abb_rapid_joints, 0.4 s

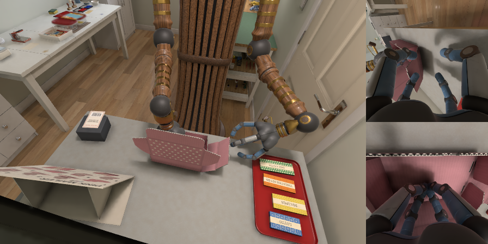R joints -27 12 14 76 8 -82 -32, 608 -33 23, 4 20 -98, 70 69 17, 0, tips 0 -8 179, 8 2 179, -2 9 180, -10 0 179. L joints 24 5 4 78 46 -101 -76, 531 250 73, 8 -75 -65, -61 48 -63, 85, tips 0 58 179, 48 0 179, 0 -46 179, -47 0 179. Torso joints 616. Base. Camera 1044 72 751, -65 -11 -75, -21 98 3
T_ROB_R: MoveAbsJ [-26.9,11.6,13.5,75.5,8.2,-82.1,-32.3], vmax, fine, tool0;
T_ROB_R: g_MoveTo 0.0;
T_ROB_R: Set_thumb [0.0,-7.6,179.3];
T_ROB_R: Set_index [8.5,1.6,179.5];
T_ROB_R: Set_middle [-1.6,9.2,180.2];
T_ROB_R: Set_ring [-10.4,-0.2,178.8];
T_ROB_L: MoveAbsJ [24.0,4.5,3.6,78.1,45.7,-100.8,-75.9], vmax, fine, tool0;
T_ROB_L: g_MoveTo 84.8;
T_ROB_L: Set_thumb [0.0,58.1,178.9];
T_ROB_L: Set_index [47.5,-0.3,178.9];
T_ROB_L: Set_middle [-0.1,-46.3,178.7];
T_ROB_L: Set_ring [-47.5,0.4,178.9];
Set_torso [616.4];
Set_base [0.0,0.0,0.0];

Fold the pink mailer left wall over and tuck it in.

T_ROB_R: MoveAbsJ [-26.8,11.8,13.6,73.4,8.6,-80.1,-33.0], vmax, fine, tool0;
T_ROB_R: Set_thumb [0.0,24.1,155.7];
T_ROB_R: Set_index [-34.5,-0.1,143.7];
T_ROB_R: Set_middle [0.0,-34.9,143.5];
T_ROB_R: Set_ring [30.4,-0.3,144.5];
T_ROB_L: MoveAbsJ [20.3,-3.3,0.8,88.5,48.0,-92.0,-74.3], vmax, fine, tool0;
T_ROB_L: g_MoveTo 60.1;
T_ROB_L: Set_thumb [0.0,44.2,176.9];
T_ROB_L: Set_index [32.9,-0.3,175.8];
T_ROB_L: Set_middle [-0.2,-33.0,175.6];
T_ROB_L: Set_ring [-32.9,0.4,175.9];
Set_torso [615.2];
Set_base [0.0,-0.1,0.0];
